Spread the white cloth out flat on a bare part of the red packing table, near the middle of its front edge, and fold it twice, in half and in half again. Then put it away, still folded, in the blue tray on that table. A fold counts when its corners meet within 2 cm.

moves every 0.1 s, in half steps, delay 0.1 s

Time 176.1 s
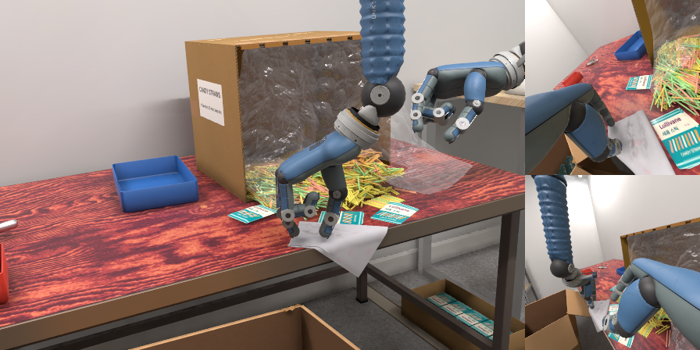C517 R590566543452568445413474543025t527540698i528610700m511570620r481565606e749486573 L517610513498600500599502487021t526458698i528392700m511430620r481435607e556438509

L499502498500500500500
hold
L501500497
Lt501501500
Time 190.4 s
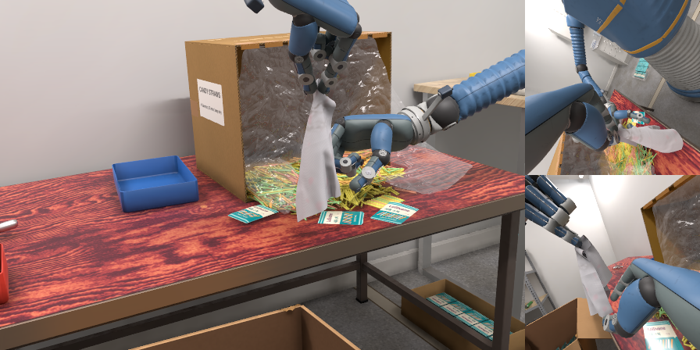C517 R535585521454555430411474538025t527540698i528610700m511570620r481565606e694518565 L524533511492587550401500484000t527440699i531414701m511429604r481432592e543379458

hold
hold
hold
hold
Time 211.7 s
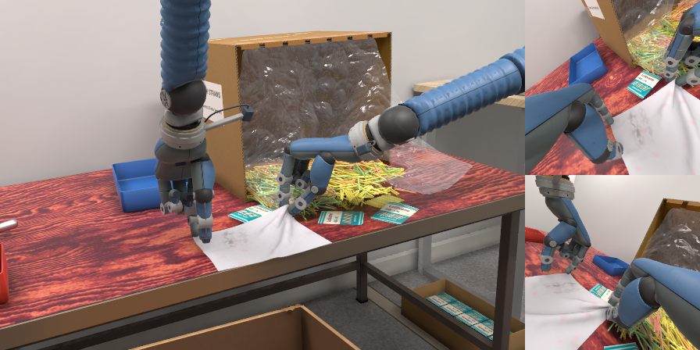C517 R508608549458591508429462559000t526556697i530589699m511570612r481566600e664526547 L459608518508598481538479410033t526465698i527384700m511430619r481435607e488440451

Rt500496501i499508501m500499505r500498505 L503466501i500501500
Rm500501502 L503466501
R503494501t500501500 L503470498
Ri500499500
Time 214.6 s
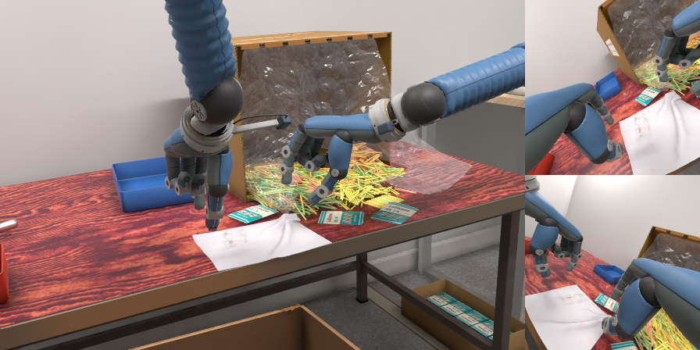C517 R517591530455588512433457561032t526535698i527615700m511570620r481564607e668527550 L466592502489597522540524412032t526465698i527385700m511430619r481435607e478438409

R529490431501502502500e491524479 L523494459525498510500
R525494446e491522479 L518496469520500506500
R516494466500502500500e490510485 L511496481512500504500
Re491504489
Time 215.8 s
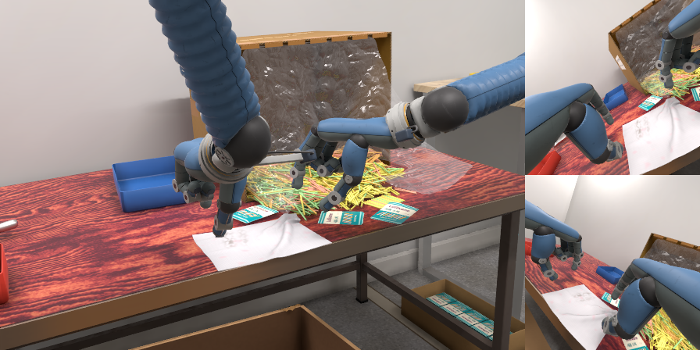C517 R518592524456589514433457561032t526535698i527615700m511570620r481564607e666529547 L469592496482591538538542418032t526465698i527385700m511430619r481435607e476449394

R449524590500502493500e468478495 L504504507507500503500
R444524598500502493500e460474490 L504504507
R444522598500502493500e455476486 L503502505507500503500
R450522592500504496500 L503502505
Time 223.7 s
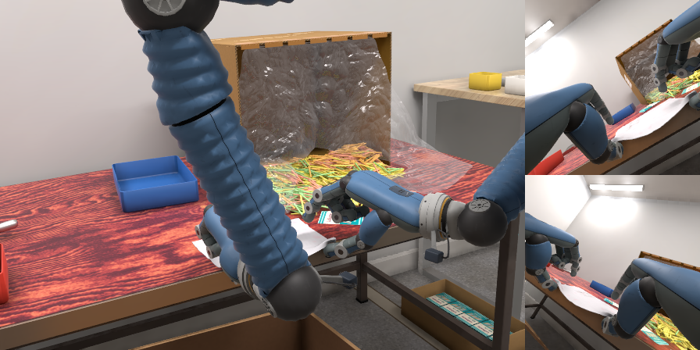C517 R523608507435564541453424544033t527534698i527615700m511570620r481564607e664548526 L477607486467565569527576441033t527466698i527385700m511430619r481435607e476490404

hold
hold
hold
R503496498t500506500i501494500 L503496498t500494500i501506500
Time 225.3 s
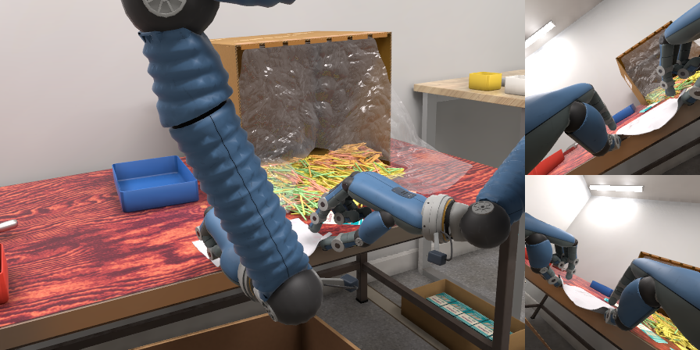C517 R524609506435564541453423544000t527556699i530591701m511570620r481564607e665549525 L478609485468564569527577442000t526445698i530409701m511430619r481435607e476492405

R505500497t500506500i501494500 L504502495t500495500i501506500
R505500497t499500500i500494500 L504500495t500494500i501506500
R505500497t499499499i500494499 L504500495t500494500i501506500
R505502497i501493499 L504500495t500494500i501506499
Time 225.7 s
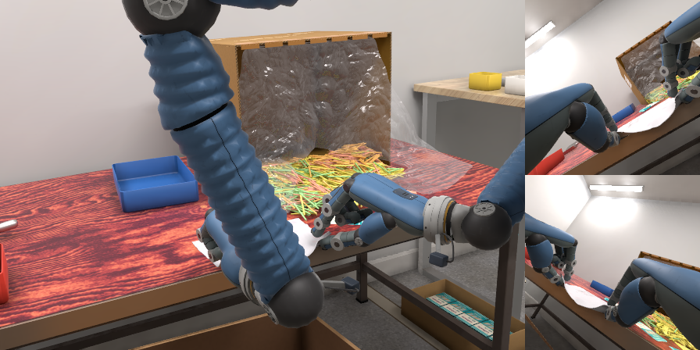C517 R525610506435564541453423544000t526557698i531584700m511570620r481564607e665549525 L478610484468564569527577442000t526440699i531414701m511430619r481435607e476492405

R505502497t500506499i500497499m500500499r500500499 L504500495t500494499
R505502497t501510498i501495498m500500496r500501496 L504500495t500496499
R505500497t501513497i501493497m500499495r500500495 L504500495t501493498i501508498m500500499r500500498
Rm500499495r500500495 Lt501490497i502511497m500501495r500500495
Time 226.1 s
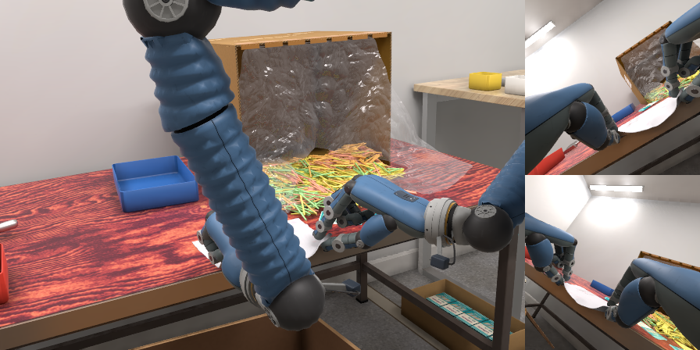C517 R525611505435564541453423544000t526560698i530585700m511569615r481565602e665550525 L479611483468564569527577442000t527439699i531415701m511430619r481435605e477493405

Rm500500495r500500495 Lt501488496i502513496
Rm500500495r500501495 Lm500501495r500500495
Rm500500495r500501496 L503496501m500500495r500500495
Rm500500495r500501496 Lm500500495r500499495
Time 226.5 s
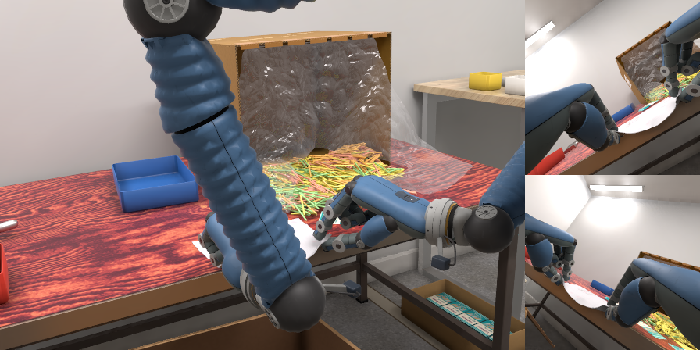C517 R525611505435564541453423544000t526560698i530586700m511569609r481566597e665550525 L479611483468564569527577442000t527440699i531416701m511431612r481435599e477493405

Rm500500495r500501496 Lm500500495r500499496
Rm500500495r500501496 Lm500500495r500499496
Rm500501496r500501497 Lm500500495r500499496
Rm500502497r500502498 Lm500499496r500499496
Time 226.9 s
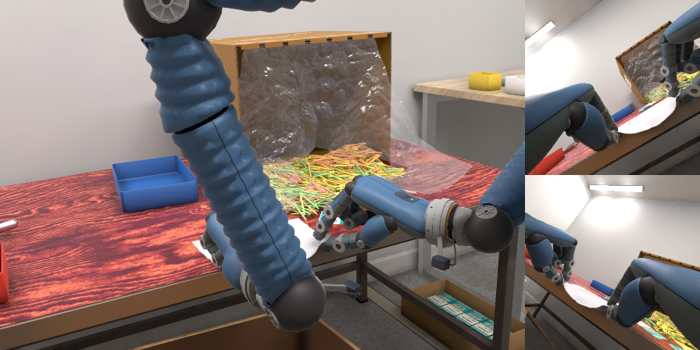C517 R525611505435564541453423544000t526560698i530586700m511570603r481567592e665550525 L479611483468564569527577442000t527440699i531416701m511431605r481434593e477493406

Rm500502498r500502498 Lm500499497r500498497
Lm500498498r500498498
Lm500498498
hold
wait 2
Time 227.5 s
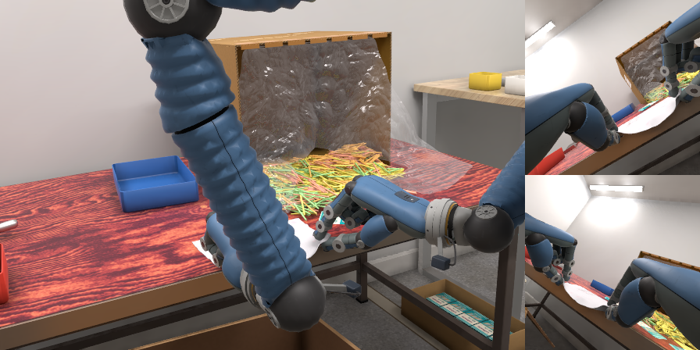C517 R525611505435564541453423544000t526560698i530586700m511572601r481569590e665550525 L479611483468564569527577442000t527440699i531416701m511428601r481431590e477493406

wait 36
R499478503499502498500e500496504 L499476506497500499500
R498458508497502495500e500488514 L496456512493500497500
R493434519492504491500e498476530 L491434523490500495500e492424414
R489424531487506487500e494464539 L487422532486500493500e501420369
R478424547486504485500e490456547 L479422549482500490500e514432341
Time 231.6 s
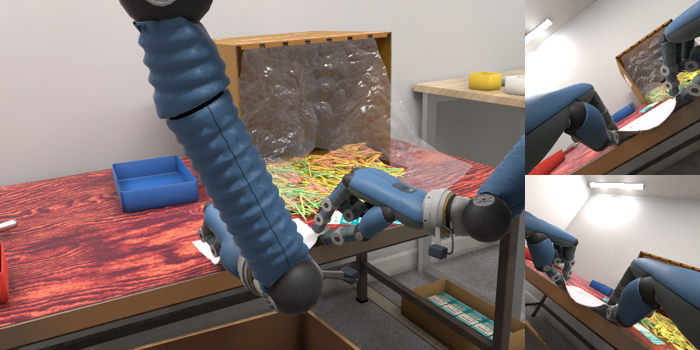C517 R525605507438567541451426547000t526560698i530586700m511572601r481569590e665547529 L477605486468568566529573438000t527440699i531416701m511428601r481431590e475483394

R470430564484502482500e488448551 L470428564479500490500e522448357
R463450579484500482500e487446549 L462446577478502488500
R460472585482500483500e487448542 L457466585478502488500
R461494583483500485500e486458530 L459490581481502489500
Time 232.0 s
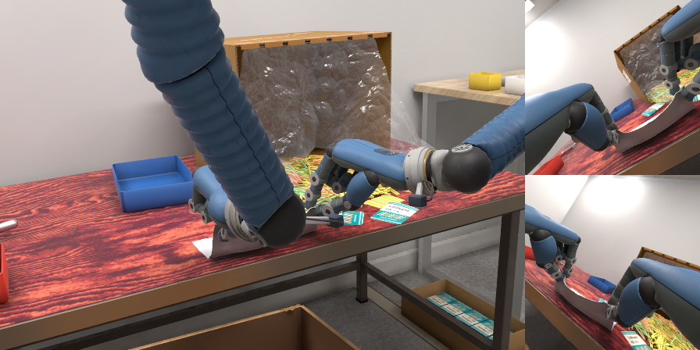C517 R519596519447578534444438555000t526560698i530586700m511572601r481569590e664538538 L472595498473579555533561428000t527440699i531416701m511428601r481431590e478476376

R465512575485500488500e486468519 L462506574485502491500
R470524564488500489500e485478510 L469522563487500491500
R478532555490500492500e484486501 L474528555490500495500
R482534545491500494500e485494495 L479532545491500497500
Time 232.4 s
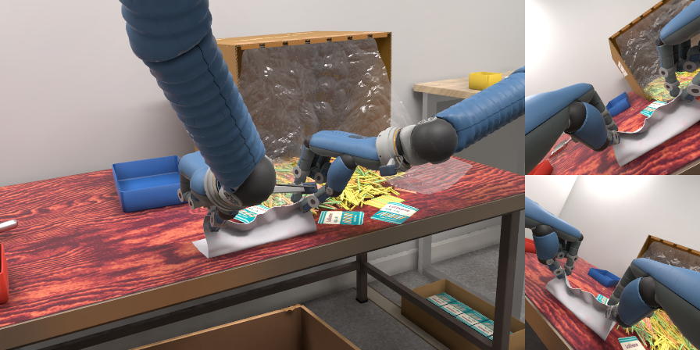C517 R514600530454584527439448560000t526560698i530586700m511572601r481569590e662533541 L466599509478585548536553423000t527440699i531416701m511428601r481431590e476474385

R486532538494500494500 L481532536492500498500
R490532528495500496500 L485532529492498498500
R492532522495500496500 L489530524493498497500
R495524515 L495520515494498499500
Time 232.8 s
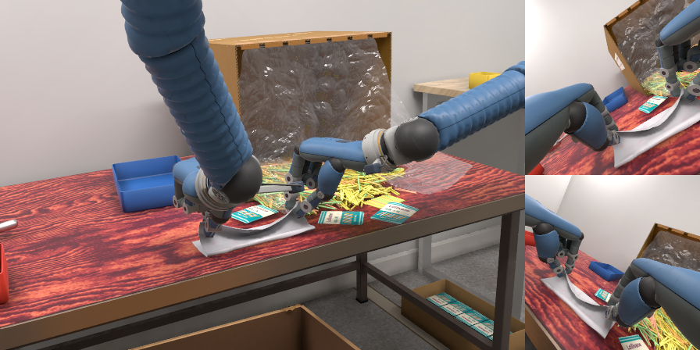C517 R511605536456587524438452562000t526560698i530586700m511572601r481569590e661533540 L463605514480587544537549421000t527440699i531416701m511428601r481431590e475474396

hold
hold
L502496499
hold
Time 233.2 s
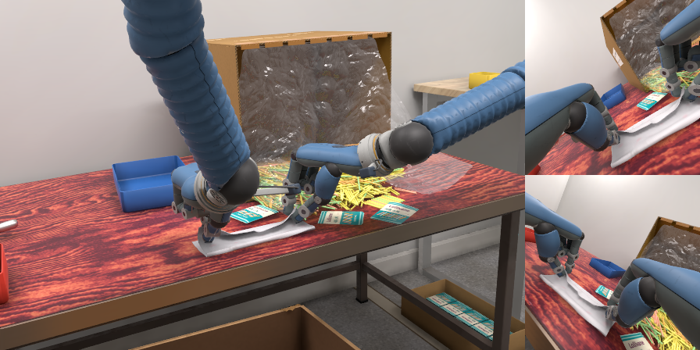C517 R511607537457587523437453562000t526560698i530586700m511572601r481569590e661533540 L463607515480588543538547420000t527440699i531416701m511428601r481431590e474474399

hold
hold
hold
hold
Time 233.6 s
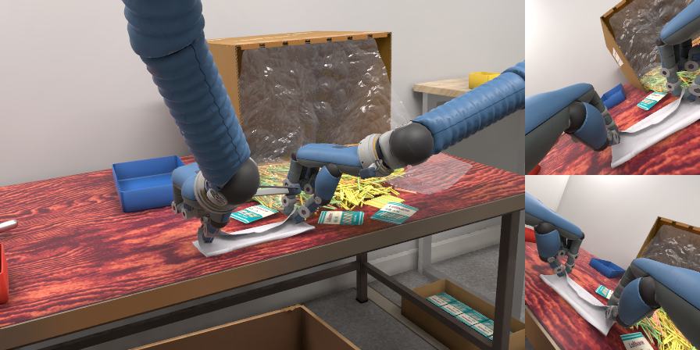C517 R511607537457587523437453562000t526560698i530585700m511572601r481569590e661533540 L463607515480588542538547420000t527440699i531416701m511428601r481431590e474474399

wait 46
R501496502497502495500 L501496502493500497500
R500496504491502489500 L499494503487500494500
R498494508485502484500 L495494508479500490500
R498494511479502478500e471468502 L497494509472500487500
R496494512474504474500e465462501 L494494513466500484500
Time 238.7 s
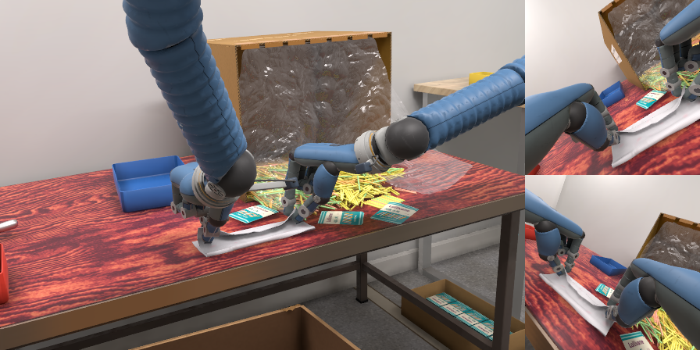C517 R511608538463591518436460565000t526560698i530585700m511572601r481569590e658529541 L462608516483592536539539417000t527440699i531416701m511428601r481431590e474470401

R493494512470504472500e457456497 L495494515462500482500
R493494512469504470500e450452492 L494494516459500481500
R493492512468504468500e445452485 L493494514459500481500
R494494513466504470500 L491494515459500484500
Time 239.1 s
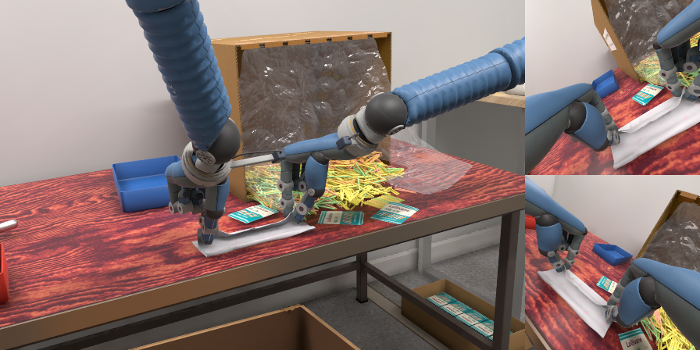C517 R510609539478598503432483572000t526560698i530585700m511572601r481569590e652522541 L462609517494599516542517411000t527440699i531416701m511428601r481431590e475457415

R493496512467504471500 L490494514459500484500
R494498509471504474500 L490494514461500487500
R494496506474504479500 L491494513465500487500
R498496504479504482500 L495496510470500491500
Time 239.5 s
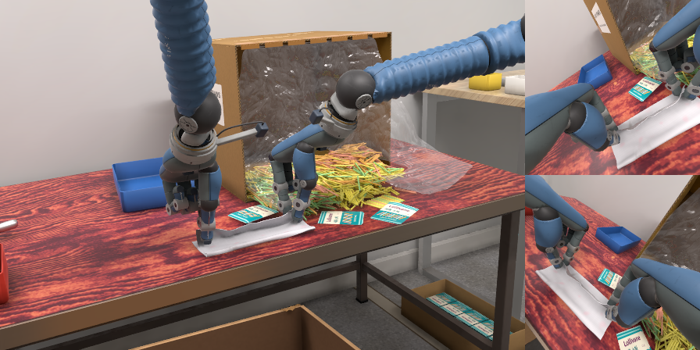C517 R509609540496599484433509574000t526560698i530585700m511572601r481569590e643516537 L460609518505600494542492409000t527440699i531416700m511428601r481431590e482444440

R500496504487504487500 L497496507477500494500
R501496502493502493500 L500496504
hold
hold
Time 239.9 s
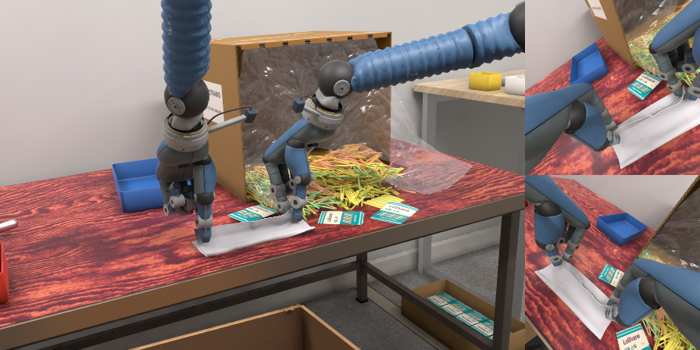C517 R509609541503597475435521573000t526560698i530585700m511572601r481569590e638513534 L460609519509598482541479411000t527440699i531416700m511428601r481431590e488441452

hold
hold
R504496500 L502496499
hold
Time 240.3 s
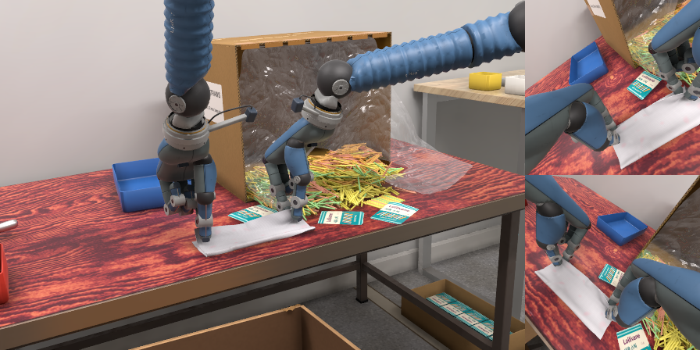C517 R509609541503597475435521574000t526560698i530585700m511572601r481569590e639513534 L460609519509598481541480411000t527440699i531416700m511428601r481431590e489441453

hold
hold
hold
hold
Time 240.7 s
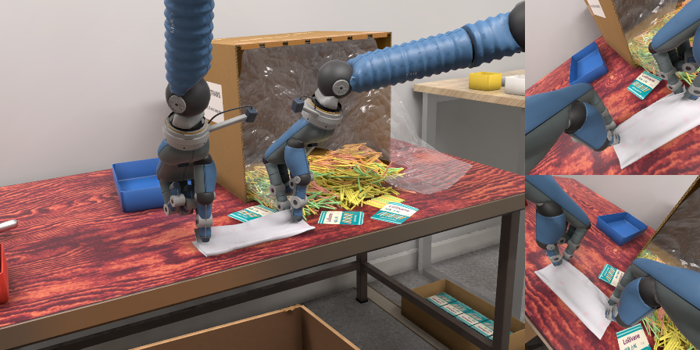C517 R509609541503597476435520574000t526560698i530585700m511572601r481569590e639513534 L460609519509598481541480411000t527440699i531416700m511428601r481431590e489441453

hold
hold
hold
hold
